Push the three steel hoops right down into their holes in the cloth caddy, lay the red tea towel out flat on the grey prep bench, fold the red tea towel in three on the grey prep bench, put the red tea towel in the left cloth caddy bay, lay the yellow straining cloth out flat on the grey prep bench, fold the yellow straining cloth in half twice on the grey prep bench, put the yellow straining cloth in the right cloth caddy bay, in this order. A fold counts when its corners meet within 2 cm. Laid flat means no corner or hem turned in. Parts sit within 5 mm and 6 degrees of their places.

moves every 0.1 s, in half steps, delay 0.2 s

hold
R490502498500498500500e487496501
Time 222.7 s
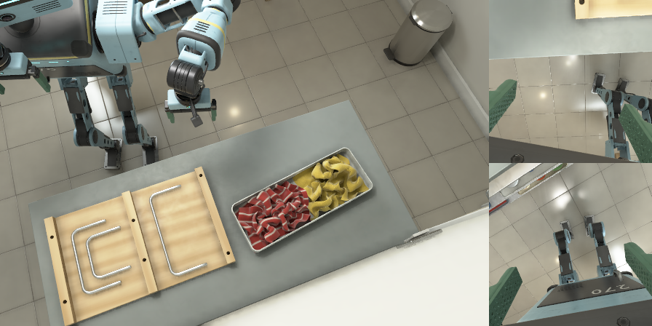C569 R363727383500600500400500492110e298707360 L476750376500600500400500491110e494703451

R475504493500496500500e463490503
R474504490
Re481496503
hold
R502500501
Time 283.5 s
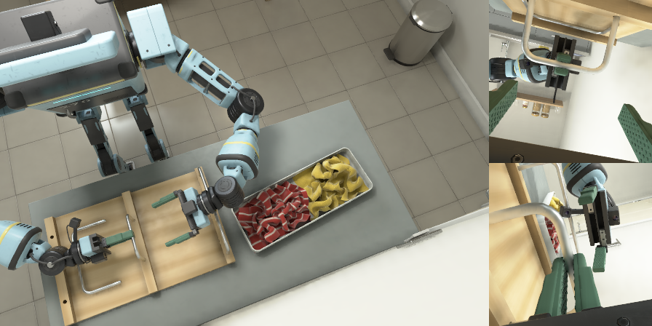C569 R435773294594501535501400500009e317751309 L455765299411524461540500408108e515765396

hold
hold
R500506500
R498502499
hold
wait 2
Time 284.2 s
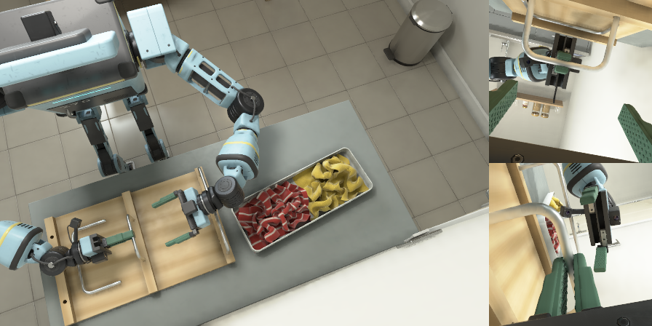C569 R435773295594500535500400500009e318752309 L455765299411524461540500408108e515765396

R501502498499500502519
hold
hold
hold
R497500501500500500504
R492500499
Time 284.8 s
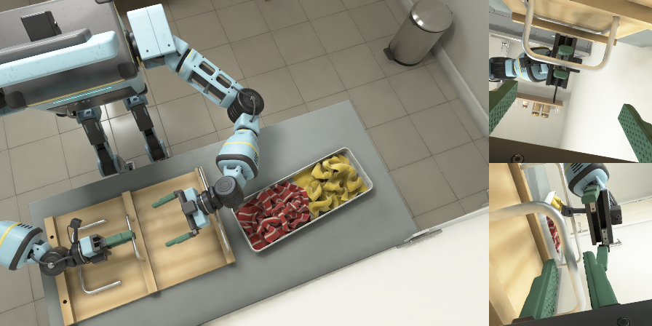C569 R435774294594501535501400500028e318752309 L455765299411524461540500408108e515765396

R479500492
R467500486
R469500486
R484500492
R496500499500500500505
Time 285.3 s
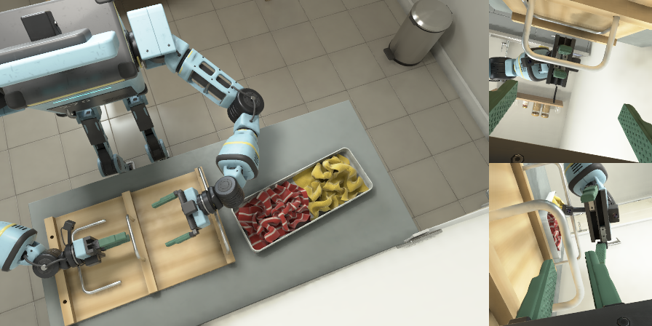C569 R431774293594501535501400500032e315751309 L455765299411524461540500408108e515765396

hold
R500500500500500500497
R500500500
hold
hold
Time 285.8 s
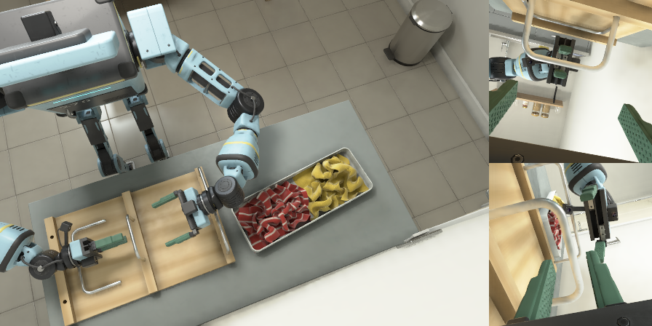C569 R429774292594501535501400500034e313751309 L455765299411524461540500408108e515765396

R492498497494498498500
R485496494488494498500
R474496490477492498500
R466498489469488497500
R462498488465486496500
R464496489465486496500
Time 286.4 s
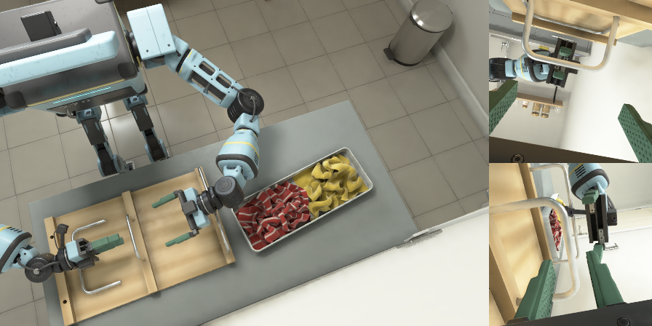C569 R427773291593502538500400507034e312750309 L455765299411524461540500408108e515765396

R466496489465486496500e494480498
R467498490465486496503
R470498493467484496500
R471496491465484496495
R473500492465484496500
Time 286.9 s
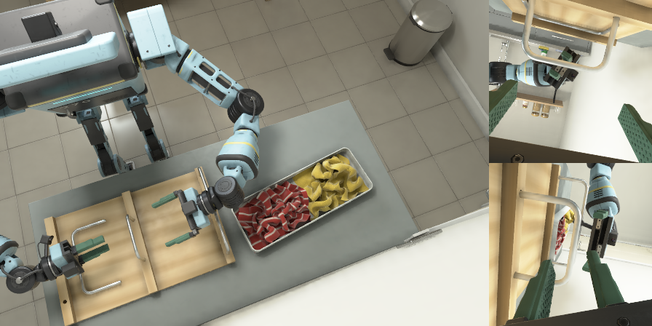C569 R416773288587514547492409541037e310746309 L455765299411524461540500408108e515766396

R475500493468484495500
R479500494468482495500
R479500494467482496500
R479500494467482496500
R479500492468482495500
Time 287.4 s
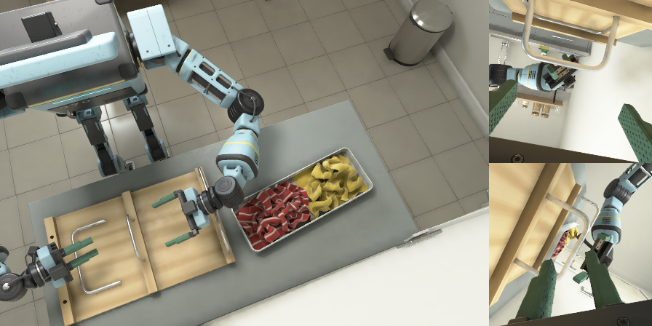C569 R409772286580526554480427565032e310743309 L455765299411524461540500408108e515765396

R481500493470480495503e511482498
R479500492469480497500
R481502495469480497496
R481504495470480495500
R482504496470478495500
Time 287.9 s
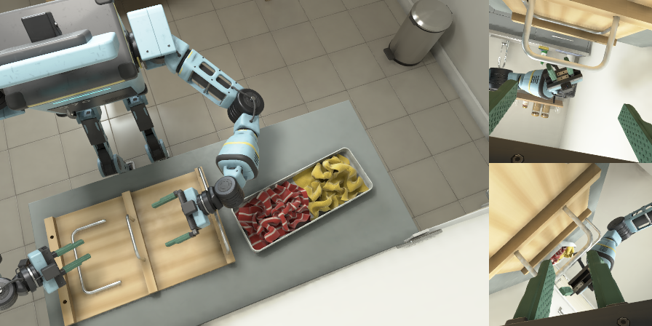C569 R403772284572540557464450579035e312739309 L455765299411524461540500408108e515766396

R484506496469478497500
R485506494469478497500
R485506494471478498500
R486506493471476498500
R487508495471476498503
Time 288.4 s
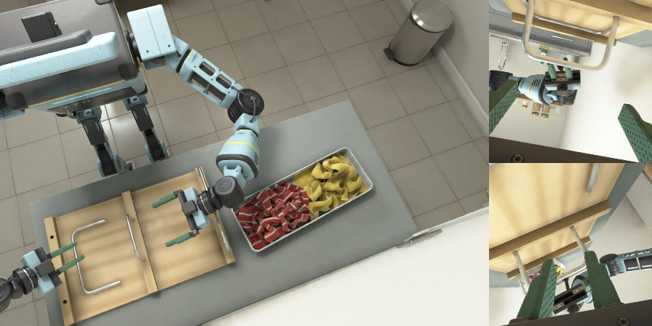C569 R398774282562554557446476581031e313737309 L455765299411524461540500408108e515766396

R489508496471476498500
R489508496471476498495
R489508496473476498500e504482501
R491510497473474498500
R493510495472474500500
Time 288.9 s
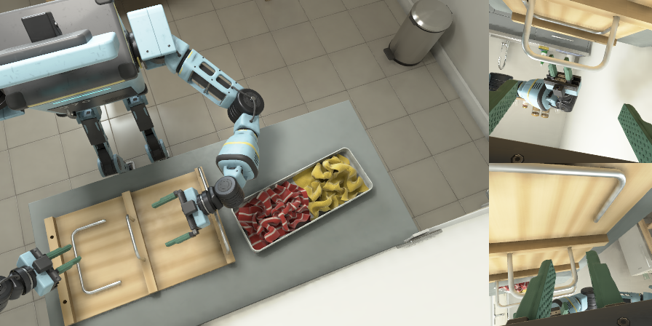C569 R395775281552567553430497572034e314734309 L455765299411524461540500408108e515766396

R493512495474474501500
R491510495474474501500
R491512495473474503500
R491512495473474503500
R493512495475472504503
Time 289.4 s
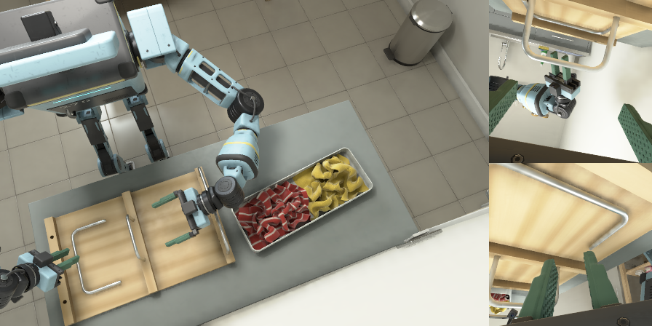C569 R392778280539581545414514549029e316731309 L455765299411524461540500408108e515765396

R495512496475472504500
R497512497475472504495
R495514496476472506500
R493516495476472506500
R496516494476472506500e504486501
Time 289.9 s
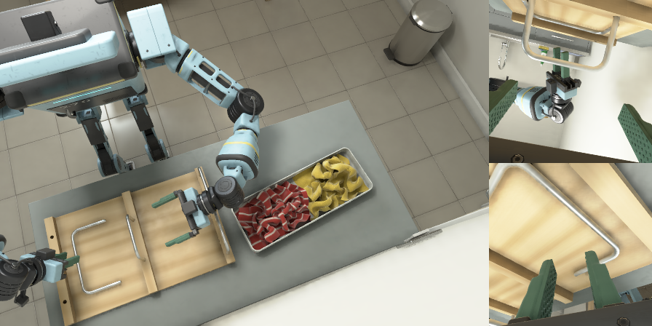C569 R390782278526591532404520520029e316728309 L455765299411524461540500408108e515765396

R496514494478472509500
R498514495478472509500
R498514495479472509500
R495516496479472511503
R497514497479472511500
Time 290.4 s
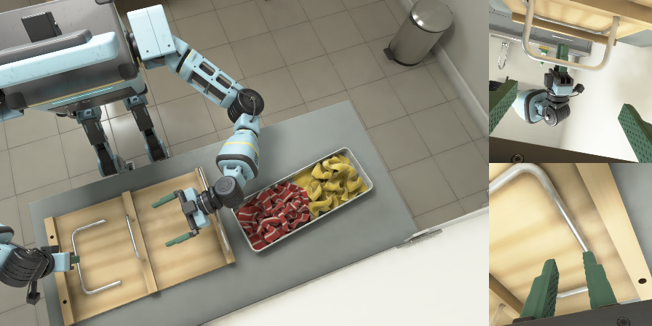C569 R389786277512598516402514489027e318725309 L455765299411524461540500408108e515765396

R499512497483476511500
R499510497488482508496
R499506497492490504500
R498500499497496501500
hold
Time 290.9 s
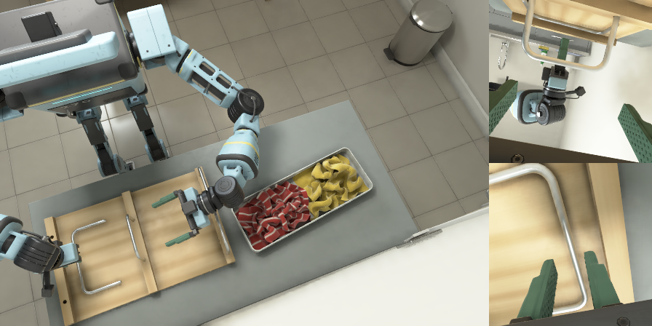C569 R389790276501600502406501465028e320724309 L455765299411524461540500408108e515765396

hold
hold
hold
R500514500
R500526500500500500503
R500534500
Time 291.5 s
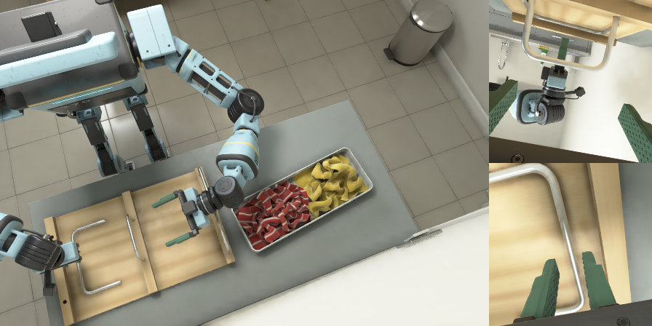C569 R388790276500600500407500464026e320724309 L455765299411524461540500408108e515765396

R500534500500500500495e503508499
R499532502
R500524500
R500518500
R500512500
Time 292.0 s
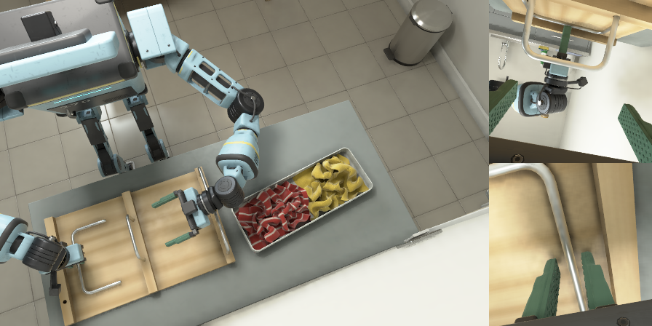C569 R388798276500600500407500464024e320726309 L455764299411524461540500408108e515765396

hold
R500502500500500500503
R500500500500500500488
hold
hold
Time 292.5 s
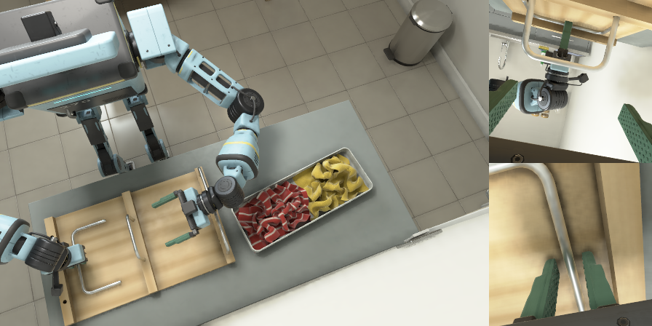C569 R388801276500600500407500464025e321728308 L455765299411524461540500408108e515765396

hold
R500500500500500500488
hold
hold
hold
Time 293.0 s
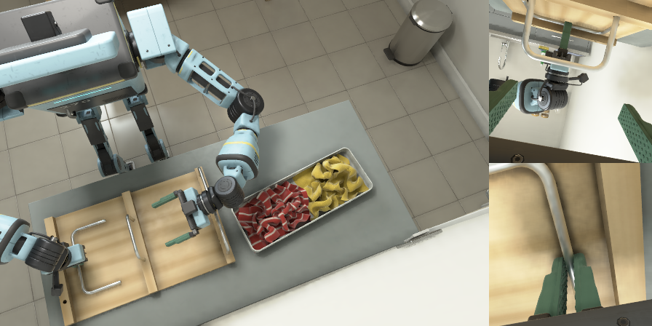C569 R388801276500600501407500464009e321728308 L455765299411524461540500408108e515765396

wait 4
R501492498
R501482498
R501470498
R498464499500502500500
R500470500503506499500
R502480501506512496500
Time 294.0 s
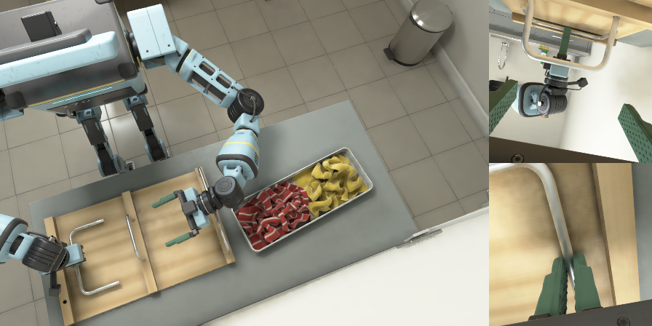C569 R388796276500600500407500464009e321727309 L455765299411524461540500408108e515765396

R499484502510520495500
R497484501515524495500
R499482502517528494500
R499482504517530494500
R499482504517530494500
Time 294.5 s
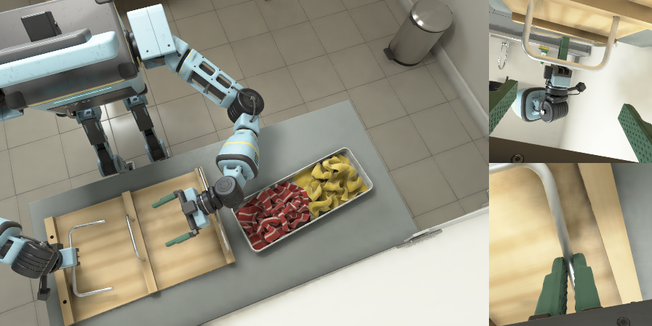C569 R388791276504599509402506480009e319725309 L455765299411524461540500408108e515765396

R499484504519530494500
R497484501520530497500
R497484501520530497500
R497482501518530496500e496496500
R498482499518530496500
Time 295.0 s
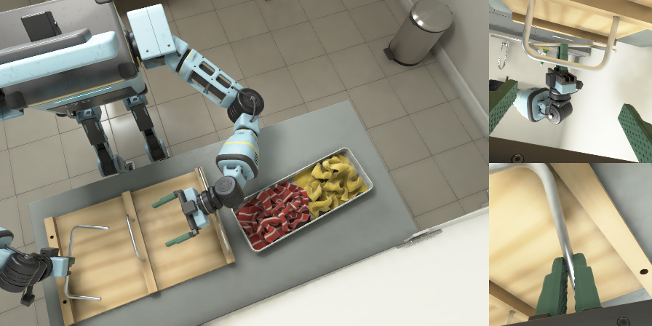C569 R388786277514596524401511511009e318727309 L455765299411524461540500408108e515765396

R498480499520530497500
R497480501522530499500
R497478501522530499500
R497478501522528499500
R497478503522528499500 L496490499501500498500
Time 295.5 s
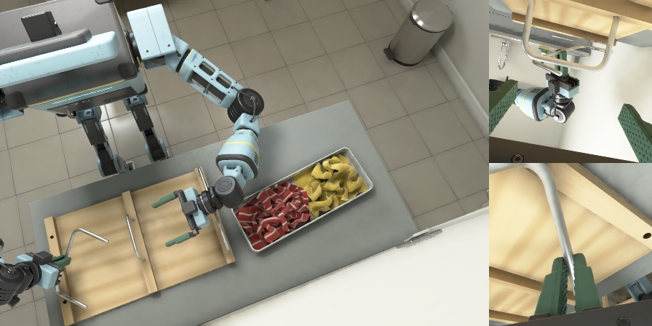C569 R387781277524590536409508541009e317727309 L455765299411524461540500408108e515765396

R497476503522528499500 L492480497502500494500
R496474500522528499500 L487472495503500492500
R496472500523528500500 L484470496503500491500
R497474501523528500500 L482468496506500489500
R496474499523526500500 L482468491506500489500
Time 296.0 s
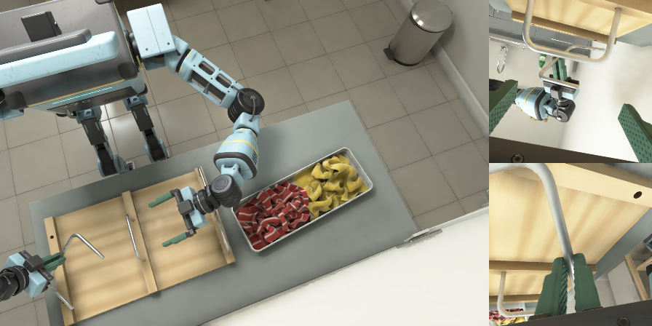C569 R386774277536581546423497564009e315728309 L453760298412529461540500409108e515762394

R495474496525526501500 L477472487503500491500
R495472496525526501500 L471478485503500492500
R496472499525526501500 L465482485
R496472499525526503500 L461486484
R496476499525524503500e490494503 L459492483
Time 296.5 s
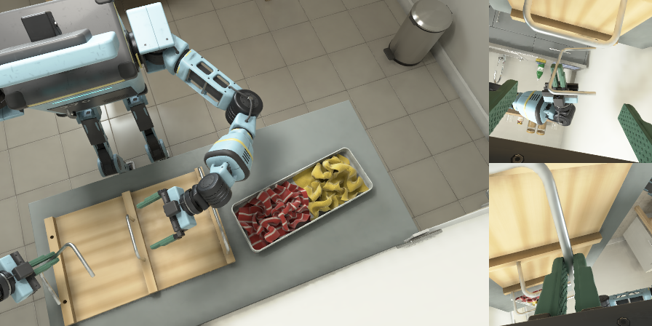C569 R385767277548570553442480579009e313729309 L446752295415537463540500408108e513755388

R498478499525524501500 L459494483
R496478499527524502500 L461494485
R494478498527524502500 L464494487
R494478498527524502500 L468496488e487488482
R496480499527522502500 L473498488
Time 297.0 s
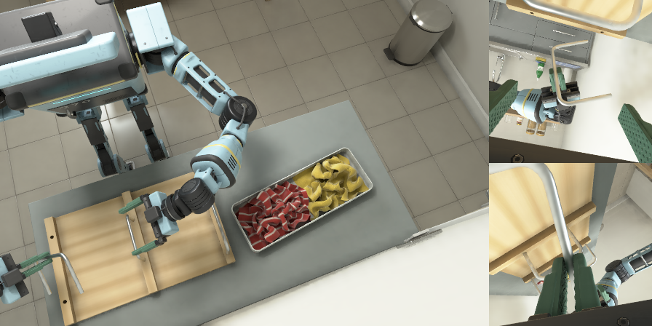C569 R384760277560557556462458582009e310729310 L435750291415537463540500408108e509753381

R498488499517512500500 L486498493
hold
R502500501500500500500 L500500500
hold
hold
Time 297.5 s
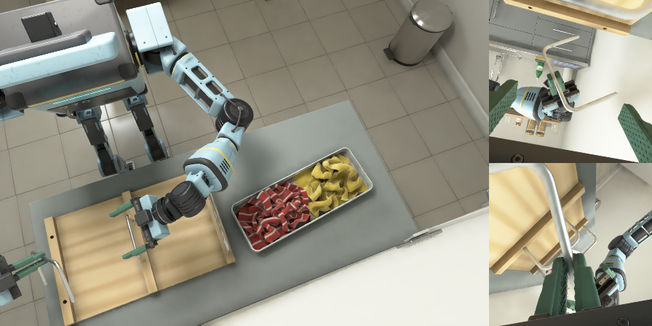C569 R383757276566549557472445579009e306730311 L431750289415537463540500408108e506751378

hold
R496494499512510502500 L492500497
R495488496525518503500 L485498494
R493488495530520500500 L475500493
R492490497530520500500 L467502490
R494492498529520502500 L464500487
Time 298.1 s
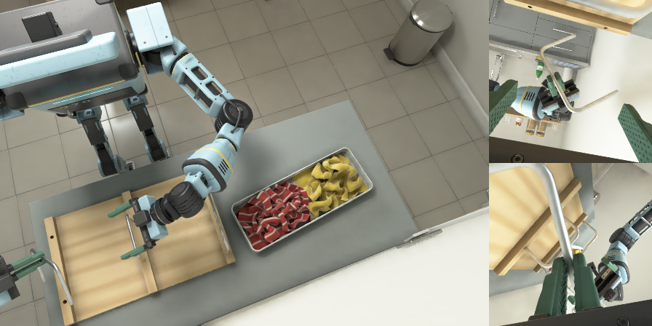C569 R383756276569545556479438576009e305730311 L429750289415537463540500408108e505751377

R493494495530520500500 L465498485
R495498496532520501500 L464500487
R493502495532520501500e478506507 L464504487
R493504495532518501500 L466506488
R492506493532516499500 L466506487
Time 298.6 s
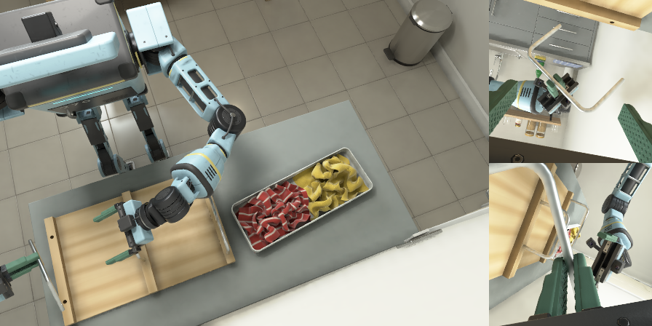C569 R381754275580530553492418557009e299734313 L420750285415537463540500408108e500751372

R494512493532516499500 L465504485
R493514495530516498500 L465498485
R493516495532516499500 L473500488
R493518495532516499500 L480502490
R492518493530514498500 L491500495
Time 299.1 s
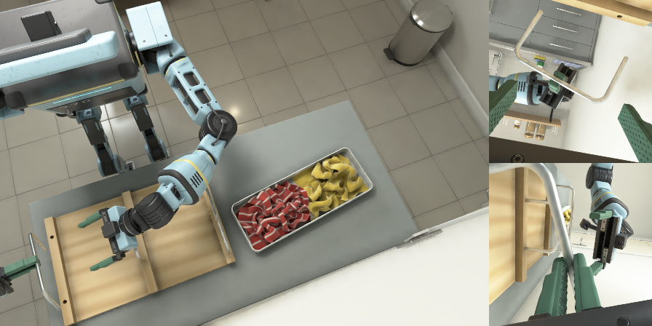C569 R380756273588515546500405531009e294737315 L410751281415537463540500408108e493750367

R492520493529512498500
R495520496522508498500 L500500500
R496520499516506497500
R500520500509504499500
R502518501
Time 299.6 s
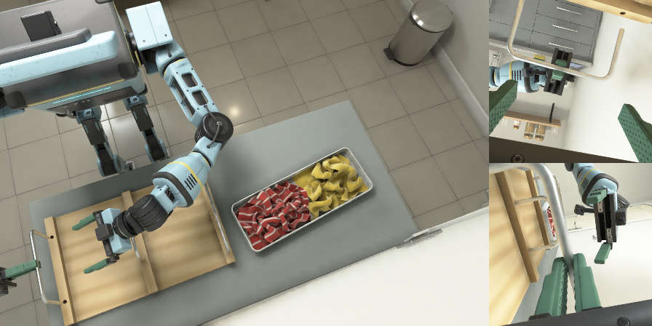C569 R378761272593503538501400505009e290743317 L408751280415537463540500408108e491750365

R502516501
R502512501
R502506501
hold
hold
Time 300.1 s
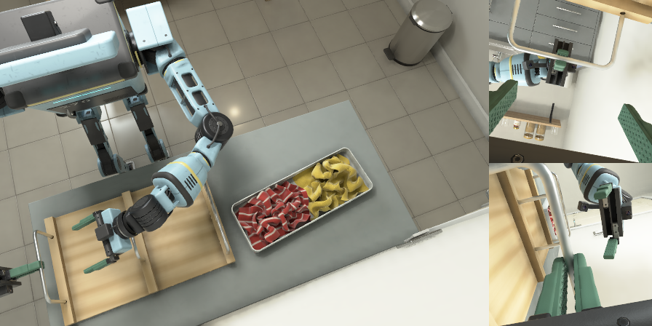C569 R378766272593500536500400500009e290745317 L407751280415537463540500408108e491750365

hold
R498500499501500503500
R498502499
hold
hold
hold
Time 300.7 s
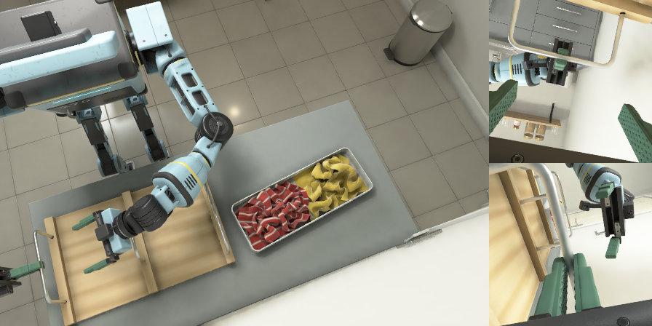C569 R378767272593501536501400499009e290745317 L407751280415537463540500408108e491750365

R500502500
R500506500
R498506499
R498506499
R500506500
R500506500
hold
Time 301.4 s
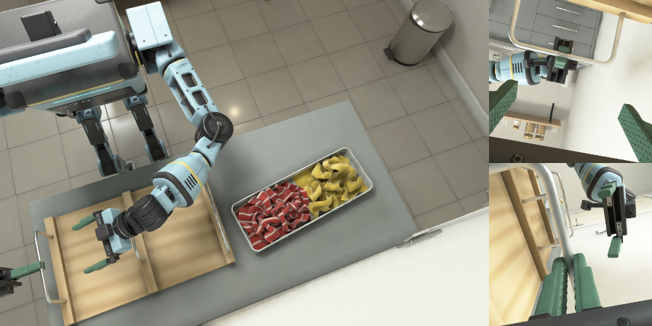C569 R377768272593501536501400500009e290746317 L407751280415537463540500408108e491750365

hold
R499500502
hold
R500502500
R500506500e503494497
R500512500
R498514499
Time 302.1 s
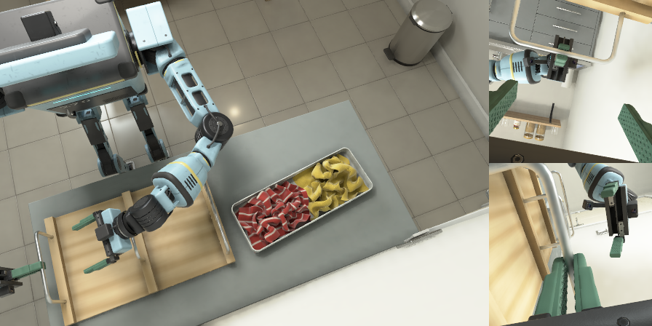C569 R377769272593501536501400500009e290746317 L407751280415537463540500408108e491750365

R498514499
R499516502
R499518502
R499518502
R499522502501500503500
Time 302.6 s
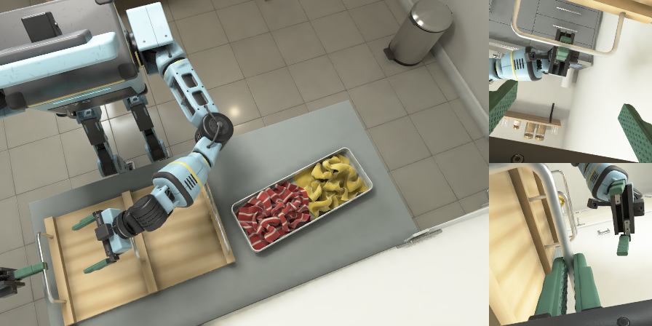C569 R377773272593501536501400500009e291747316 L407751280415537463540500408108e491750365

hold
hold
hold
R498516499
R498512499
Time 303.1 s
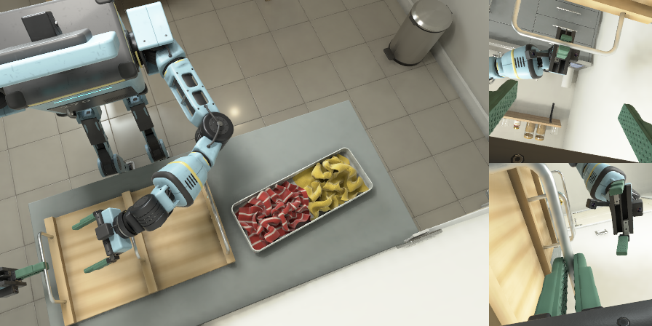C569 R377773272593499536499400499009e291748316 L408751280415537463540500408108e491750365

R500506500
R500504500500500504519
hold
R499500497
R501498498499500502500
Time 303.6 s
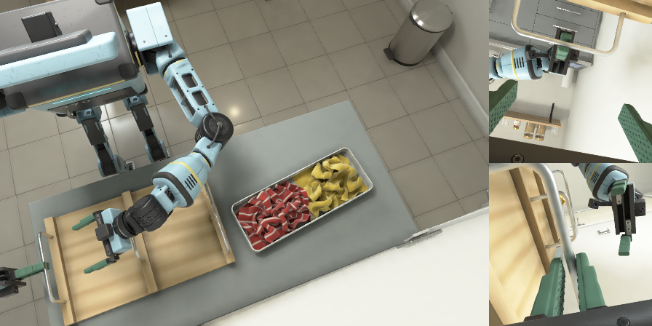C569 R377774272593500536501400499021e291748316 L407751280415537463540500408108e491750365

R500500500499500502504
R496502500
R486502497
R470500489
R459498485
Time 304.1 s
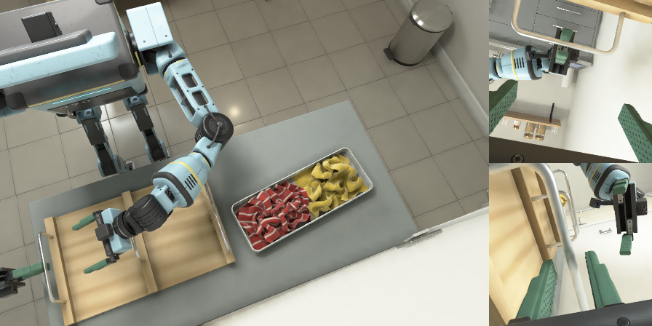C569 R377774272593502536502400500032e291747316 L408751280415537463540500408108e491750365

R470498489
R491500497500500500505
hold
R502500501500500500497
hold
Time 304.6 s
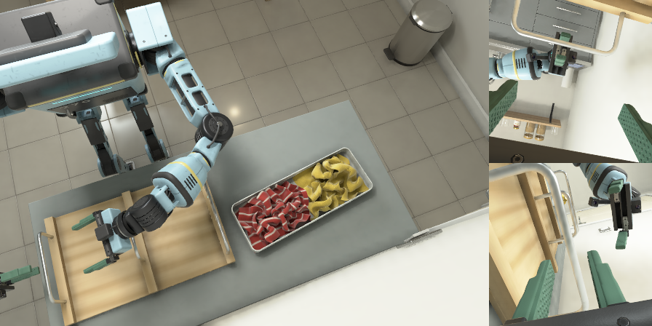C569 R370774269593502535502400500037e290748317 L407751280415537463540500408108e491750365

hold
hold
R488496498494496498500 L507500505497502497500
R476492495488492498500 L513500511496504492500
R470490500479488499500 L521498518493506489500e519484511
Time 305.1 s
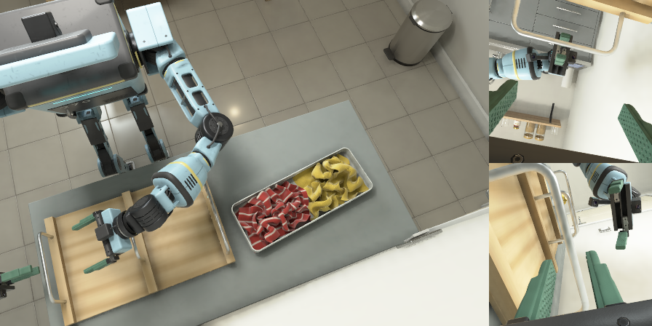C569 R370774269593502536502400500034e290748317 L408751280415537463540500408108e491750365

R470486506471484498503 L525500524488508485497
R473484509470482495500 L533502527487510482507
R478484509470480495500 L535504526490510481505
R479484509470480495500 L536502524491510484500
R481484510470480495500 L533502525489512483507
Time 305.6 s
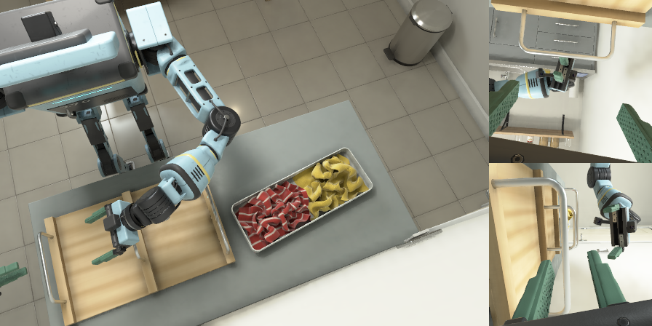C569 R363770270589507545498402520037e291746316 L413751285418544465534488407105e497747369

R485484512470480495500 L532502529490512481500
R488486510470480495504e510478495 L530502528490510481500
R487488512470480493500 L533504527491510484500
R487490512470480493500 L533504527491512484496e520486520
R487488512470480493500 L533500527490512481500
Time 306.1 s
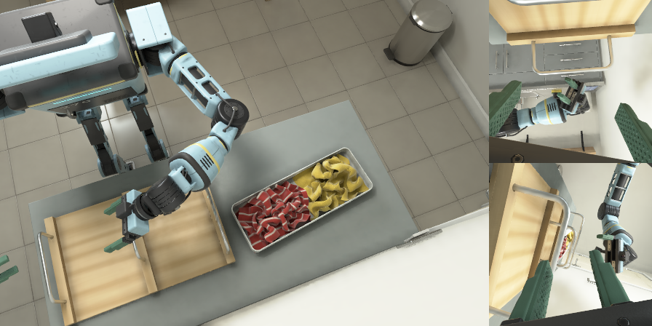C569 R358766273580519557487412546041e294742314 L423752292422554467522474406100e503745374

R490488511470478493500 L530502528492512482497
R491492512470478493500 L529504530494512483500
R494488511470478493503 L532500529492512482500
R493488512472478494500 L531500526492514482500
R493488512472478494504 L531502526492514482496
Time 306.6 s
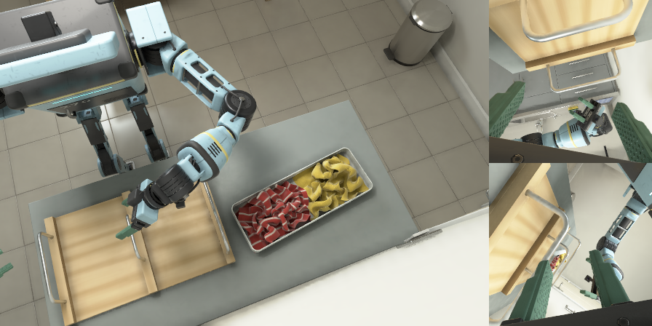C569 R355763276568533566469432566041e296738314 L432753301429565471504463407093e508742379

R493492514472478494500 L531502526494512483500
R494494515472478494500 L533502527494512483500
R495494513473478492500 L533500527494514483500
R495492513473476492500 L535502526494514483496
R497492514472476494500 L533502525494514483500
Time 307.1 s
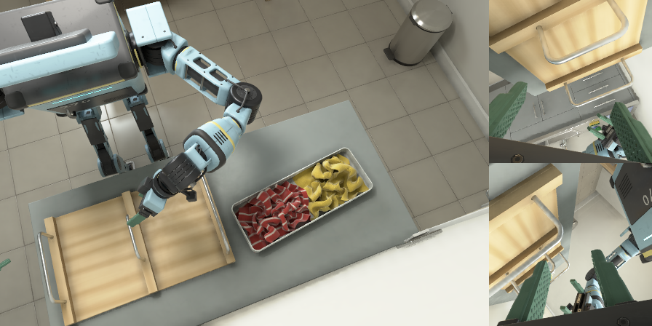C569 R353761280557546568453451573045e295734314 L440753308437573474488457410089e512739384

R499494515472476494503 L533504527495514483500
R499494515472476494500 L533504527495514483500e512486519
R497494514474476495500 L533502527495514483495
R498494512474476495500 L531500526495514483500
R498496510474474495503 L533502527496514482500
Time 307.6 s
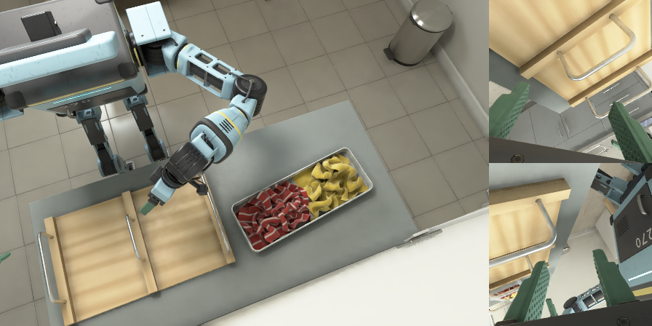C569 R352759284544561565432475569048e293730316 L450754316447582477468456416080e516737389

R498496510474474495500 L535500528496516482500
R498496510476474495500 L535500528497516484496
R500496511476474495500e493482506 L535498528497516484500e507498511
R502496511475474497500 L533498525498516482500e508488518
R500496513475474497500 L533500527500514483500
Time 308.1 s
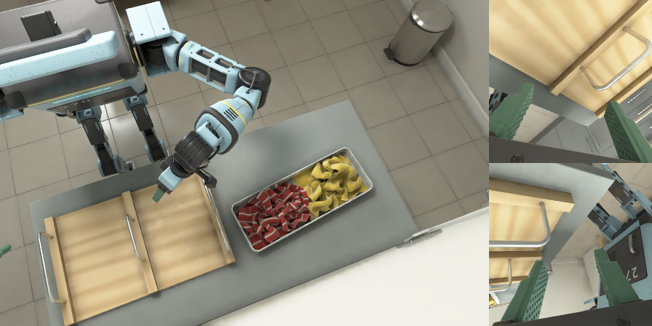C569 R352758287532574558416494554051e291727317 L459754323458589481449459424076e519734395

R501494513475474497503 L531500526500516483496
R502498511475474497500 L533504527500516483500
R503494510475472497500 L535500528499516485497
R500496511477472500500 L533500527501516485500
R500498513477474500500 L533500527502516484500
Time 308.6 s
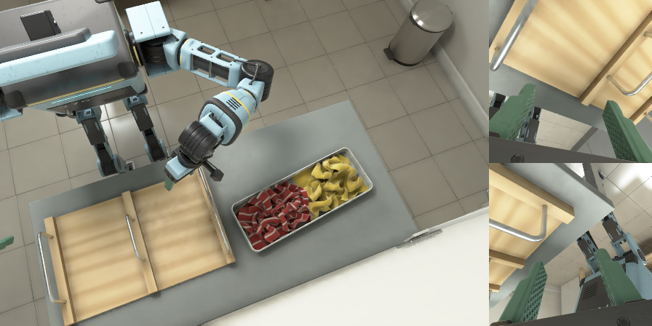C569 R352757290521586546405507531054e288723319 L469754330470594485433468433069e521732399

R500500511477474500500 L533500525502516484500
R501500509477472500503 L534500523502516484496
R503498510476472502500 L535500521504516484500
R501498509476472502500 L534500523504518484500
R502500507478472502500 L533500525506518485500
